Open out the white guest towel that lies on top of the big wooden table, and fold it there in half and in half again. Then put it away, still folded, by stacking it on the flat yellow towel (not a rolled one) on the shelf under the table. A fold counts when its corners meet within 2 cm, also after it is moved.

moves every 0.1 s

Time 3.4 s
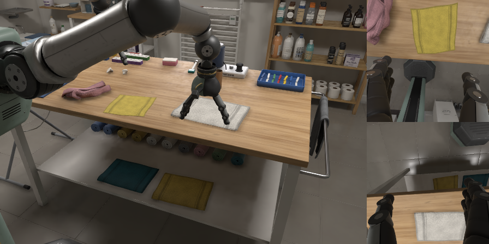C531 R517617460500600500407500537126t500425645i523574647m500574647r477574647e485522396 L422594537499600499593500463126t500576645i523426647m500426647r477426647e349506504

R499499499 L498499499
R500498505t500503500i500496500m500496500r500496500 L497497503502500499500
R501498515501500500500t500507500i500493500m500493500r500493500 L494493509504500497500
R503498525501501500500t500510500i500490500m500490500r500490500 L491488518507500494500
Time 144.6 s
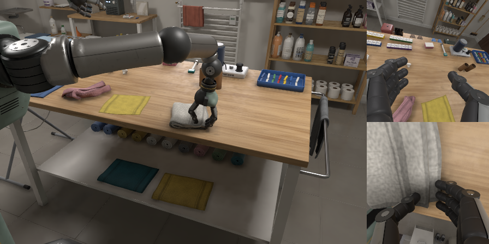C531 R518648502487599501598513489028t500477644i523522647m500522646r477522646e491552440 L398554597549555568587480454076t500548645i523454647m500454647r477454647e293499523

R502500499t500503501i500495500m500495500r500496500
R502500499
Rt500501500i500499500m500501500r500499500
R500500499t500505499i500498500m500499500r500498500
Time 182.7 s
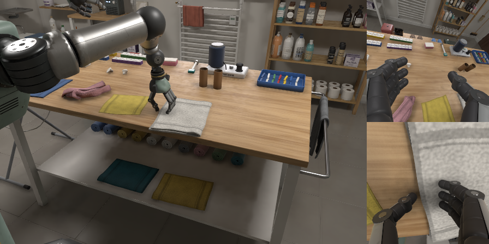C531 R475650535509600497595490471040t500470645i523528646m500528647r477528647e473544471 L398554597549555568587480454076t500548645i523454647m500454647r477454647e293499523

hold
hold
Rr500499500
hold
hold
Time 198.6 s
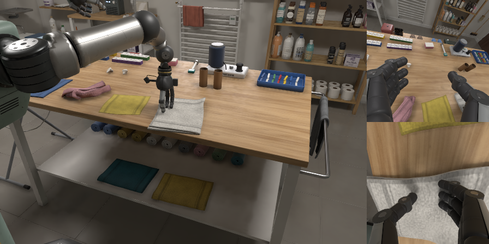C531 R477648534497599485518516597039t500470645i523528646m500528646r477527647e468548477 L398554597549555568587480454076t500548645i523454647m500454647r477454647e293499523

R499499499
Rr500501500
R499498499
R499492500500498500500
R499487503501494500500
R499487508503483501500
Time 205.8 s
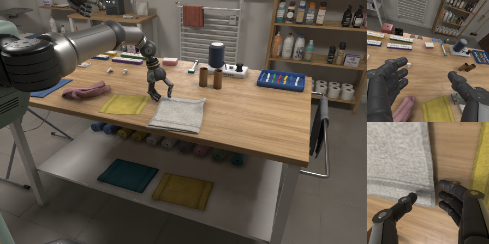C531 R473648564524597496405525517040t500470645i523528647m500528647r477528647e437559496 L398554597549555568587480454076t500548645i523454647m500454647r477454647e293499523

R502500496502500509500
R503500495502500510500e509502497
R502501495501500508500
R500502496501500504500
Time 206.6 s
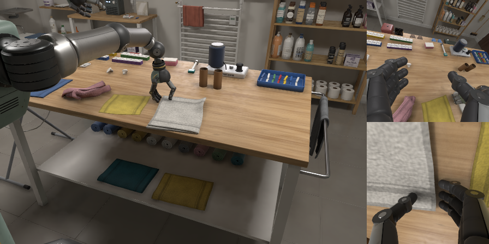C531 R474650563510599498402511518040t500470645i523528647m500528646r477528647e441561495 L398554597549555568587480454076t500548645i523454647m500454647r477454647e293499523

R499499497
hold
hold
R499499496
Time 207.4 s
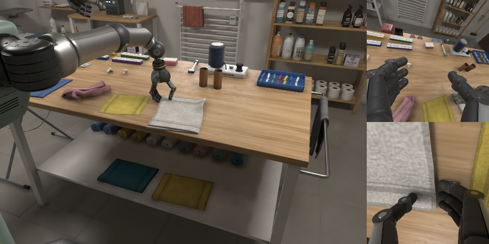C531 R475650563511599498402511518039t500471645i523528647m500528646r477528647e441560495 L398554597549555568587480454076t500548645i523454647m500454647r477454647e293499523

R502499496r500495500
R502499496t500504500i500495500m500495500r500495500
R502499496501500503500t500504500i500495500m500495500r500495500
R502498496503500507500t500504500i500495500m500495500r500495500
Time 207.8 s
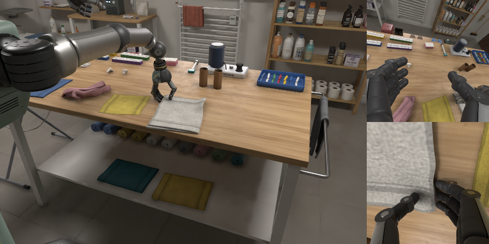C531 R476650563509600499402509518029t500475645i523522647m500522647r477522647e441561494 L398554597549555568587480454076t500548645i523454647m500454647r477454647e293499523

R503497495505500510500t500504500i500495500m500495500r500495500
R504497495506500512500t500505500i500495500m500495500r500495500
R504497495506499513500i500495500m500495500r500495500
R503498495506499514500t500505500i500495500m500495500r500495500
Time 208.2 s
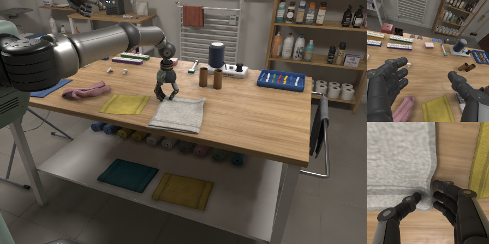C531 R477649563492599507402491518021t500479645i523517647m500518647r477516647e451559490 L398554597549555568587480454076t500548645i523454647m500454647r477454647e293499523

R503498495507499514500t500505500i500494500m500494500r500495500
R503499495506499513500t500505500i500494500m500495500r500495500
R502499496504499508500t500505500i500494500m500494500r500495500
R501500497t500505500i500493499m500494500r500494500
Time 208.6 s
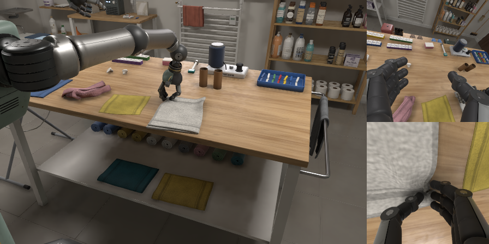C531 R479648562475596514405473515010t500484645i523513648m500512647r477510647e457560486 L398554597549555568587480454076t500548645i523454647m500454647r477454647e293499523

R500501497t500505500i500493499m500494500r500494500
R500500497t500505500i500493499m500494500r500494500
R500500498t500505500i500493499m500493499r500494500
Rt500506500i500492499m500492499r500495500
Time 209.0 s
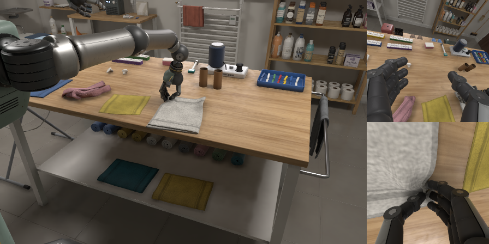C531 R480648562475596515405472515004t500487645i523508648m500509648r477504647e457561486 L398554597549555568587480454076t500548645i523454647m500454647r477454647e293499523

Rt500504499i500492499m500496498
Ri500496499m500494498r500497499
Rt500508497i500495497m500491496r500496498
Rt500511496i500494497m500489496r500495498
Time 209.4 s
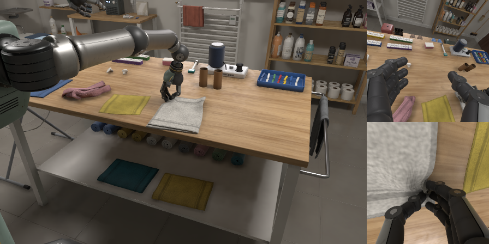C531 R480648562474596515405472515003t500488646i523505647m500509649r477500646e457561486 L398554597549555568587480454076t500548645i523454647m500454647r477454647e293499523

Rr500495498
R499497496500501495500t500511496
R499491496499502489500i500495498
R500487495499502486500
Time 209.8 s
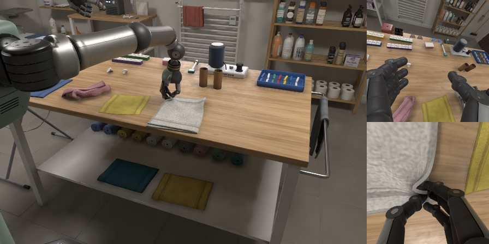C531 R480646562485598514403483516002t500490646i523501646m500509649r477496645e460558484 L398554597549555568587480454076t500548645i523454647m500454647r477454647e293499523

R501486495498501484500t500510495
R502487495497501483500m500488496
R501488496497502483500
R502488497497502484500
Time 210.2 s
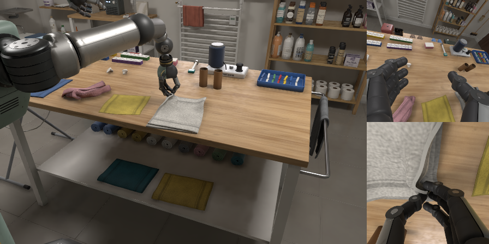C531 R482641560510599511402508519002t500489646i523501646m500509649r477496645e463551481 L398554597549555568587480454076t500548645i523454647m500454647r477454647e293499523

R502490497497502485500i500498499
R501493497498501490500
hold
R500499498
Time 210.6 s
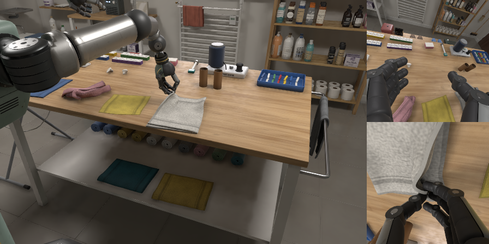C531 R483639560522597508404520520002t500489646i523500645m500509649r477496645e461548483 L398554597549555568587480454076t500548645i523454647m500454647r477454647e293499523

hold
hold
hold
R498499500
R498500501
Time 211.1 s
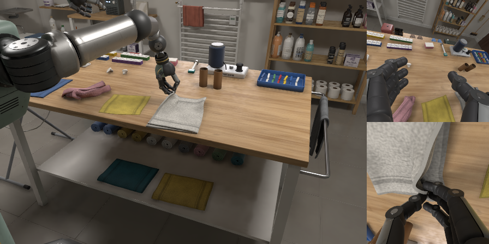C531 R483639560522597508404520520002t500489646i523500645m500509649r477496645e461548483 L398554597549555568587480454076t500548645i523454647m500454647r477454647e293499523

hold
hold
R504492494500501497500
R508486489499501495500
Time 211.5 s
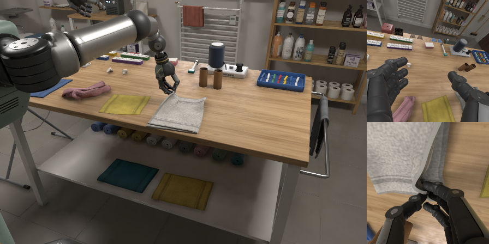C531 R484638560523597508404521520002t500489646i523500645m500508649r477496645e461548483 L398554597549555568587480454076t500548645i523454647m500454647r477454647e293499523

R509483487499501494500
R510484487499501493500
R512484488499501494500
R512485488499501496500
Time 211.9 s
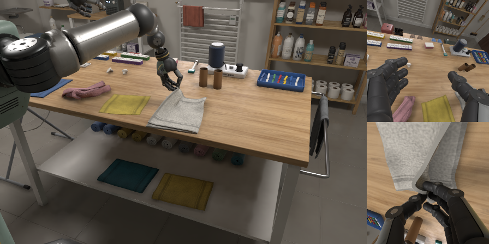C531 R489631555532594506407530521002t500489646i523500645m500508649r477496645e464543480 L398554597549555568587480454076t500548645i523454647m500454647r477454647e293499523

R512486489499501497500
R510488490499500497500
R505493493
R501497497
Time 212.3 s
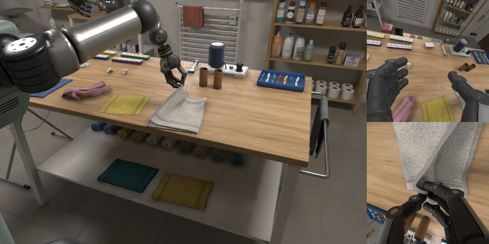C531 R494627551536593505408534521002t500489646i523500645m500508649r477496645e466540477 L398554597549555568587480454076t500548645i523454647m500454647r477454647e293499523

hold
hold
hold
hold
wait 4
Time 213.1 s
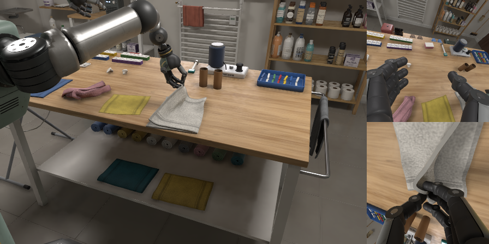C531 R494627551536593505408534521002t500489646i523500645m500508649r477496645e466540477 L398554597549555568587480454076t500548645i523454647m500454647r477454647e293499523

R495504503501500502500
R491510507501500504500
R490513509501499505500
R491513509501499506500
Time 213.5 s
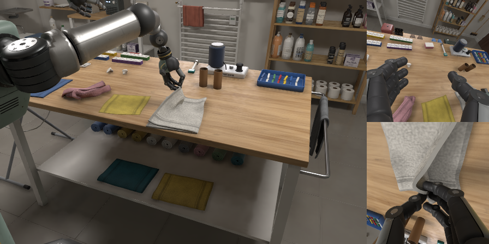C531 R490632555530595506406528521002t500489646i523500645m500508649r477496645e465543479 L398554597549555568587480454076t500548645i523454647m500454647r477454647e293499523

R491512509502499507500
R492512508502499507500
R493511507502499508500
R493511507502499509500
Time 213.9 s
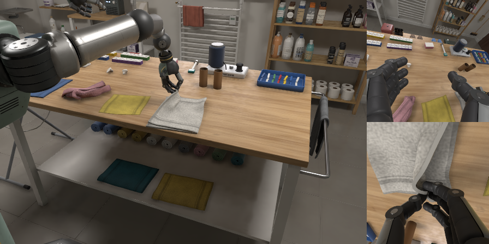C531 R487637559518598509403516520002t500489646i523500645m500509649r477496645e463548481 L398554597549555568587480454076t500548645i523454647m500454647r477454647e293499523

R494511507502499509500
R494512506502499508500
R495510504502499508500
R496509503502499508500
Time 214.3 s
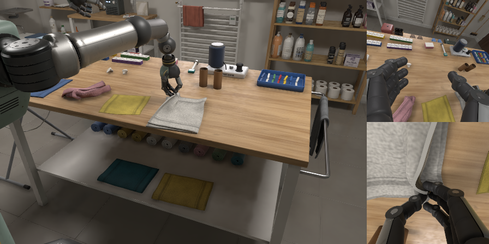C531 R485643562505599511402503519002t500489646i523500645m500509649r477496645e461553483 L398554597549555568587480454076t500548645i523454647m500454647r477454647e293499523

R497508502502499507500
R497509500501499506500
R498509500501499506500
R497508500501499506500
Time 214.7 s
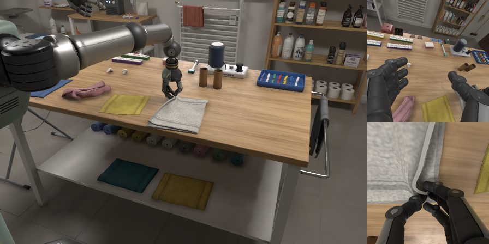C531 R484647563495599513402492517002t500489645i523500645m500509649r477496645e456558486 L398554597549555568587480454076t500548645i523454647m500454647r477454647e293499523

R497503499501499504500
hold
R498499497
hold
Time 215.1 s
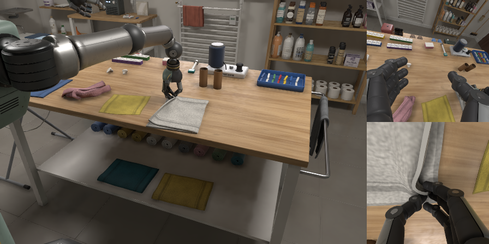C531 R483648564492599514402490516002t500489645i523500645m500509649r477496645e454560488 L398554597549555568587480454076t500548645i523454647m500454647r477454647e293499523

hold
hold
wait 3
R499501497501500504500
R500502497502500507500
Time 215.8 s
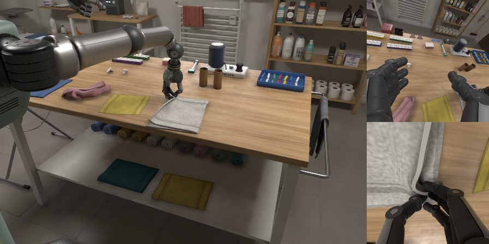C531 R484648564488598514402486516002t500490645i523500645m500509649r477496645e453561488 L398554597549555568587480454076t500548645i523454647m500454647r477454647e293499523

R500502498502499508500
R500502497501499508500
R499501496501499506500
hold
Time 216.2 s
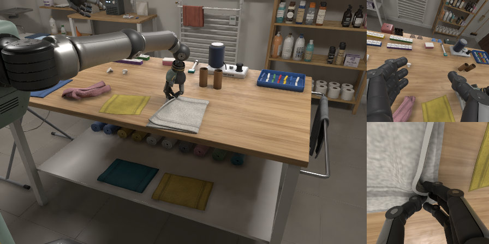C531 R484649564479596516404476515002t500490645i523500645m500509649r477496645e453564488 L398554597549555568587480454076t500548645i523454647m500454647r477454647e293499523

hold
hold
R496501497500500499500
R495500498t500504497i500504500m500494496r500506501
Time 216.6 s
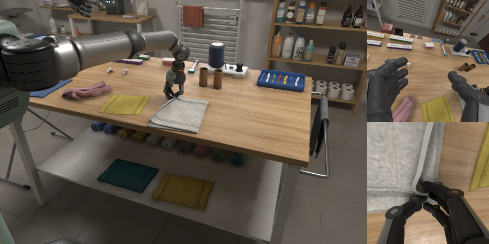C531 R484649564479596516404477515002t500490645i523500645m500509649r477496645e453564488 L398554597549555568587480454076t500548645i523454647m500454647r477454647e293499523

R494500498499500499500t500491499i500515501m500508498r500514501
R494500498499500498500t500480500i500528502m500519498r500527502
R494499498t500478500i500524501m500517498r500529501
R495499497500501499500t500478500i500517500m500516499
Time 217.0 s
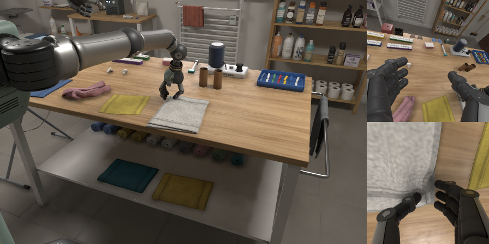C531 R482648564481597515403479515030t500476644i523524647m500524647r477522647e452563489 L398554597549555568587480454076t500548645i523454647m500454647r477454647e293499523

R495500497t500482501i500509500m500508500r500513500e497503503
R496500497500500498500t500485501e494504502
R496501497t500488501e496503501
R496501497500500499500r500501500
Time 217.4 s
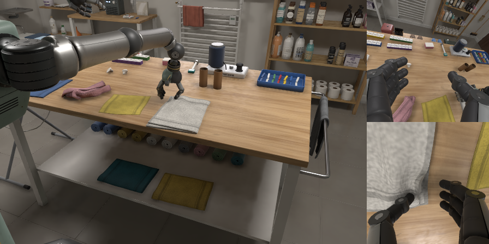C531 R480648565483597515403481515048t500465644i523530647m500530647r477530647e451563489 L398554597549555568587480454076t500548645i523454647m500454647r477454647e293499523

R496501497499501499500
R496501497t500495501
R496501496500500499500t500497501
R495501496500500499500t500498501
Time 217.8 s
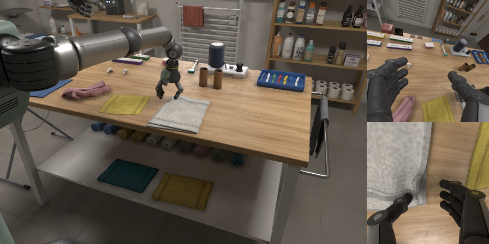C531 R479648565485598515403483516051t500461645i523530647m500530647r477530647e450563490 L398554597549555568587480454076t500548645i523454647m500454647r477454647e293499523

R495501496500500499500t500500501e502500499
R495501497500500499500t500502501e504499498
R496501497t500504501e503500498
Rt500505501
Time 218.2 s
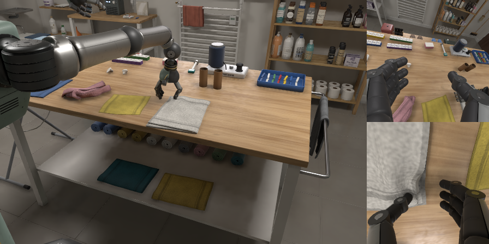C531 R479648565487598515402485516050t500462645i523530647m500530647r477530647e452562489 L398554597549555568587480454076t500548645i523454647m500454647r477454647e293499523

Rt500506501
Rt500506500
R497501496t500505500
Rt500505500
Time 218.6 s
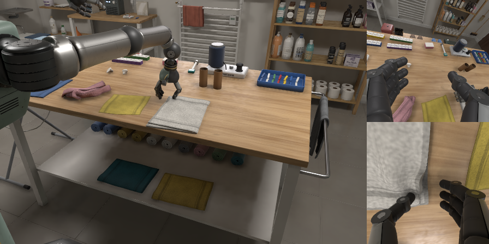C531 R479648565487598515402485516045t500467646i523530647m500530647r477530647e452562489 L398554597549555568587480454076t500548645i523454647m500454647r477454647e293499523

hold
R497499496t500503499
R497492496e505494497
R497486495500496499500e511486494
